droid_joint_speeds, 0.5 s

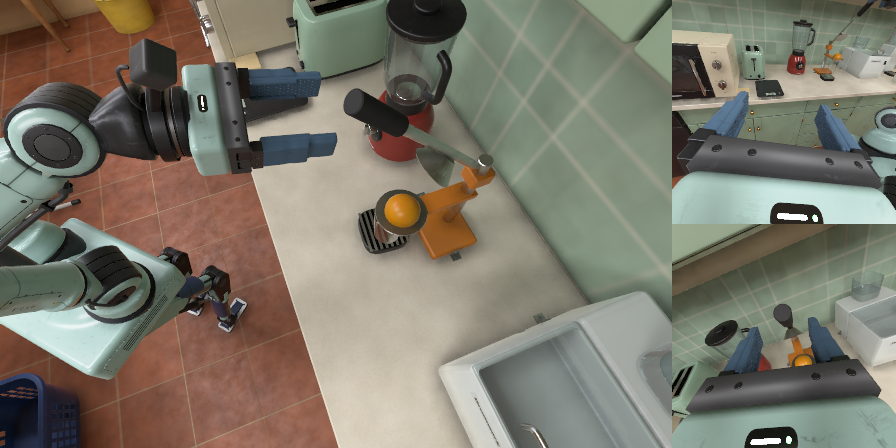R joints 17 -32 -8 84 134 -35 33, 192 -577 490, 61 -76 -20, -79 -60 -13, 65. L joints -2 -23 -36 108 56 90 67, 237 278 299, 49 -86 -14, -87 -48 -9, 94. Torso joints 280. Camera -22 -705 753, 37 19 -91, 41 -91 -3

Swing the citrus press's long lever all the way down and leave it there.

[-0.08, 0.25, -0.20, -0.19, 0.10, 0.13, -0.09, 0.31, 0.00, 0.00, 0.00, 0.00, 0.00, 0.00, 0.00, 0.00, 0.001]
